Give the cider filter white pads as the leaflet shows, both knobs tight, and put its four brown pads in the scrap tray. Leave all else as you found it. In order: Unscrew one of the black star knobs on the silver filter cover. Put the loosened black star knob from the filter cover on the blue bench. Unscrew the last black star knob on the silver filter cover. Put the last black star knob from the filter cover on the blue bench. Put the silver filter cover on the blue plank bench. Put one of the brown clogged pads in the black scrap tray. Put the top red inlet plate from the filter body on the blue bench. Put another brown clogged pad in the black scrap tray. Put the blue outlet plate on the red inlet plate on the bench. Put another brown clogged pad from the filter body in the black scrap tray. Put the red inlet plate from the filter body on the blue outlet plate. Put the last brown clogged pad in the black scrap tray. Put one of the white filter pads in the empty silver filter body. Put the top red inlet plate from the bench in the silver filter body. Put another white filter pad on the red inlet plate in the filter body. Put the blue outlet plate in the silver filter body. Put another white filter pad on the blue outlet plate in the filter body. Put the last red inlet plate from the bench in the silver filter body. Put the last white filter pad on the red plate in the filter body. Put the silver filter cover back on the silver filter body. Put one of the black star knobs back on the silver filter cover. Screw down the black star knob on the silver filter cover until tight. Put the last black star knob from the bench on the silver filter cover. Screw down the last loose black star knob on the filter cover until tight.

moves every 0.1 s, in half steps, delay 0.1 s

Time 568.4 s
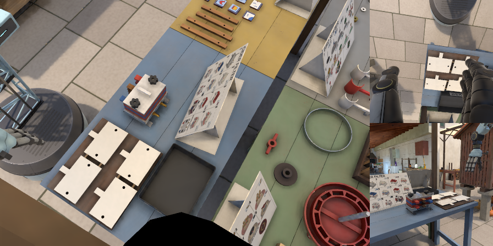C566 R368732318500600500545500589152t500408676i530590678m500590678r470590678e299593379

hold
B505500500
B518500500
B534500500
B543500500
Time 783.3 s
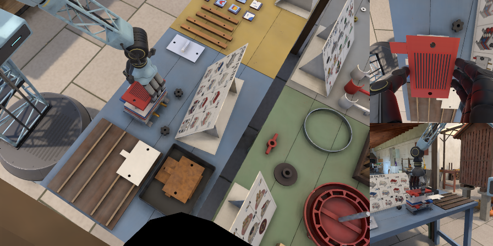C566 R462768411499600500585501448104t500435677i530563679m500563679r470563679e381618401

R501506498
R500508500
R500508500
R498510499
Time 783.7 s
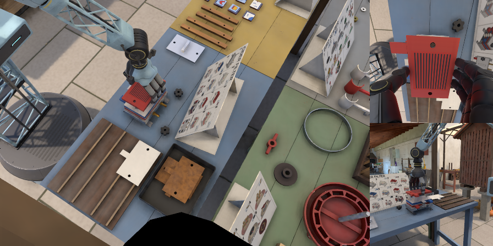C566 R462770411499600500585501448104t500435677i530563679m500563679r470563679e381618401

R501508498
R500504500
R500500500
hold
Rt500522500i500488500m500489500r500488500
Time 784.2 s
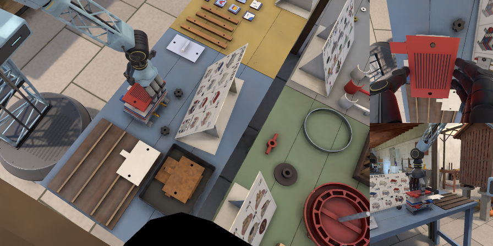C566 R462771411499600500585501448104t500435677i530563679m500563679r470563679e382619401

R498500499
R498514499
R498530499
R498540499499500497500
R500538500
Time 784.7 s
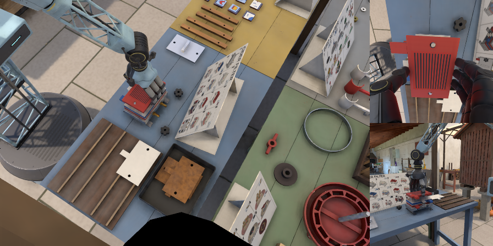C566 R462775410499600500585501448104t500435677i530563679m500563679r470563679e385622401

R497530501
R499522502
R500510500
hold
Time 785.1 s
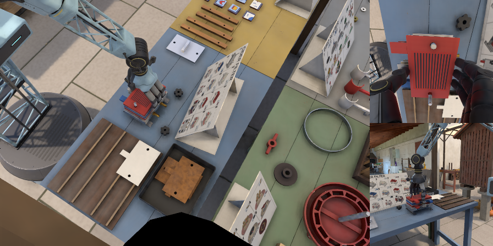C566 R462781411500600500585500448104t500435677i530563679m500563679r470563679e387624402

hold
Rt500519500i500494500m500490500r500494500
Rt500513502i500500501m500495501r500500501
Rt500497504i500516500m500504502r500516500
Rt500481502i500540493m500520501r500542491
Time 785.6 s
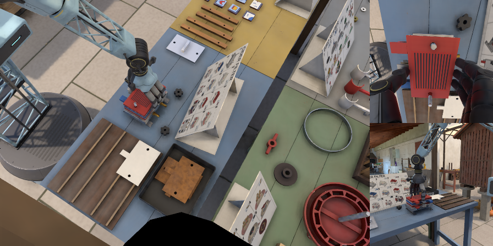C566 R462781411500600500585500448105t500436677i530565679m500564679r470565679e387624402

Rt500473499i500549485m500524500r500554481
Rt500478497i500540483m500520498r500537485
Rt500486496i500523486m500510498r500520488
Rt500492497i500514489r500511492
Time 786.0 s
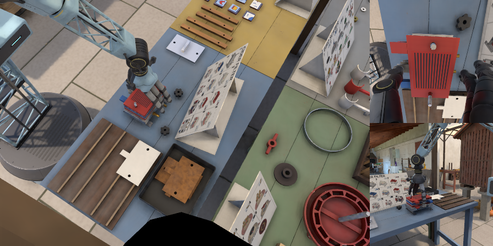C566 R462781410500600500585500448152t500413678i530615665m500588679r470616664e387624402

Rt500494497
R500496500t500499499m500499500
R500472500t500505500m500495500
R498446495500502500500t500509500m500492500
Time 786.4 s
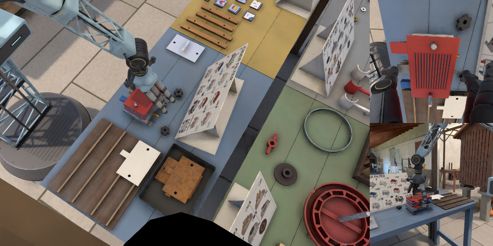C566 R462781411500600500585500448152t500408676i530625657m500589678r470624657e386623402

R492436479500512500500t500511500m500490500
R486446459500524500500t500511500m500490500
R478462427500544500500t500509500m500489500
R469474398500560500500t500507500m500490500e468476474
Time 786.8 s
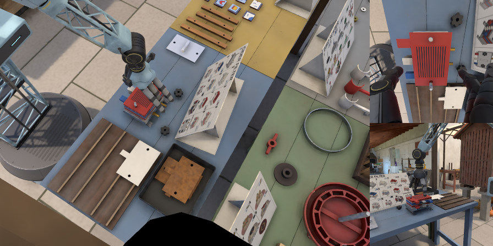C566 R460769405501600500579499438133t500421676i530625657m500577679r470624657e379616401

R462486380498572499500t500506499m500490499e471482472
R460494375498576499500t500506499m500490499
R460510379497578501500t500507500m500489500
R459526381497580501500t500508500m500489500
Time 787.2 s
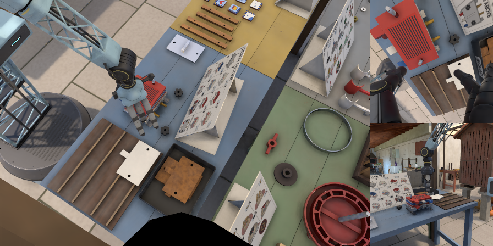C566 R453767381501600499539498408113t500428676i530625657m500564678r470624657e374613395

R463550387497582501500t500508500m500489500
R468568396497584501500t500509500m500488500
R472582411497580501500t500509500m500488497
R477584424496570500500t500509500m500488492
